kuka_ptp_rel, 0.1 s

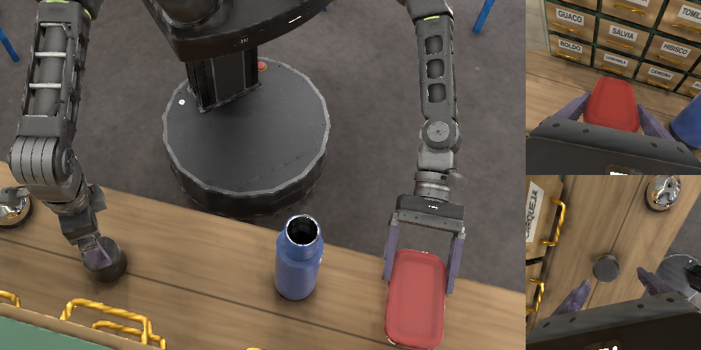R joints 28 33 -8 59 -12 77 -114, 512 -557 111, 0 1 -100, -99 15 0, 100. L joints 4 83 39 42 3 12 -67, 854 -100 69, 70 -63 -35, -66 -75 4, 97. Torso joints 535. Camera 984 -482 1024, -41 23 -88, 49 87 -1

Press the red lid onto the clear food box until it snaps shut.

L: PTP_REL {A1 -0.50, A2 -0.14, A3 -0.85, A4 -0.20, A5 0.07, A6 0.02, A7 0.53}
L: GRIP(90.4)
